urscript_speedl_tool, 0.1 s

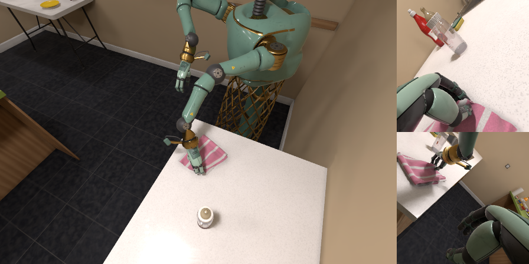R -66 581 662, 0 100 0, -51 0 -86, 36, tips 13 15 104, 18 64 105, 3 64 105. L -16 704 308, -2 100 -2, -52 1 85, 3, tips 14 -36 101, 17 -50 103, 4 -53 103. Camera 714, 0 82 57, 100 0 0

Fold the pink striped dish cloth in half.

speedl(in_tool([0.000, 0.000, 0.000, 0.00, 0.00, 0.00]), a=5) # right
rq_move(139) # right
set_thumb([0.000, 0.000, 0.000]) # right
set_index([0.000, 0.000, 0.000]) # right
set_middle([0.000, 0.000, 0.000]) # right
speedl(in_tool([0.001, 0.011, 0.002, 0.00, 0.00, 0.00]), a=5) # left
rq_move(255) # left
set_thumb([0.000, 0.000, 0.000]) # left
set_index([0.000, 0.000, 0.000]) # left
set_middle([0.000, 0.000, 0.000]) # left
